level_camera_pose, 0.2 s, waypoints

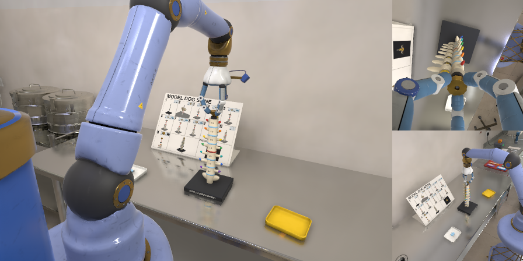R 74 218 790, 0 100 0, -65 -1 -76, 23, tips 0 -18 146, 15 9 147, -20 11 147. Base. Camera 525, 1 35 94, 100 -4 0
R518555447500600500435499424023t500500500i500500500m500500500 B500500500

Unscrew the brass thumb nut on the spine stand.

R518554448500600500435500424029t500497500i502502500m497502500
